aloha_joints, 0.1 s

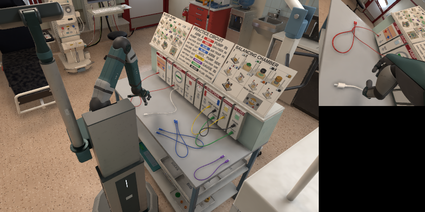R joints 64 35 135 -32 -21, 259 -403 967, -14 -19 -97, 68 -74 5, 16, tips 17 25 106, 17 69 108, 6 43 75. Torso joints 772. Base. Camera -853 194 1978, 65 -41 -64, -53 -85 0
[1.116, 0.613, 2.362, -0.561, -0.362, 0.17, 0.017, 0.025, 0.106, 0.017, 0.069, 0.108, 0.006, 0.043, 0.075, 0.772, 0.000, 0.000, 0.000]

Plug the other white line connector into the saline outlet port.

[1.101, 0.679, 2.387, -0.660, -0.514, 0.17, 0.017, 0.025, 0.106, 0.017, 0.068, 0.108, 0.006, 0.043, 0.075, 0.771, 0.000, 0.000, 0.000]
